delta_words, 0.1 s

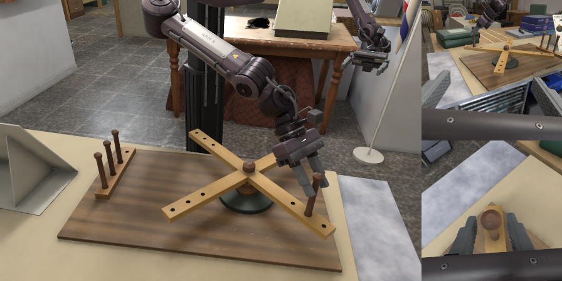R 242 457 512, 42 73 -54, -79 0 -61, 40. L 544 379 1055, -63 12 -77, -77 6 64, 110. Base. Camera 645, 1 55 83, 100 -2 0

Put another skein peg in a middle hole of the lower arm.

R left 17 up 14 away 21 L right 0 tipaway 0 B500500500
